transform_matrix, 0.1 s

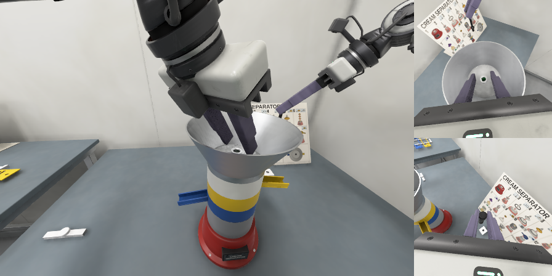R 584 -268 1088, 43 51 -74, 77 -64 0, 22. L 390 -76 1080, 37 -44 -82, -77 -64 0, 44. Base. Camera 161 -5 1209, 89 -5 -46, -5 -100 0
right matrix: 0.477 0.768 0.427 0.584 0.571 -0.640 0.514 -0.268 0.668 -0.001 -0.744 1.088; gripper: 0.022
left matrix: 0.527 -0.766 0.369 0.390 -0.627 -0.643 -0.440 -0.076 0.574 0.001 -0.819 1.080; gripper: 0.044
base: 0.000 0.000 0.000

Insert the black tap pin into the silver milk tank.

right matrix: 0.476 0.768 0.428 0.576 0.571 -0.641 0.514 -0.261 0.669 0.000 -0.743 1.141; gripper: 0.010
left matrix: 0.532 -0.760 0.373 0.391 -0.627 -0.650 -0.429 -0.070 0.569 -0.005 -0.823 1.122
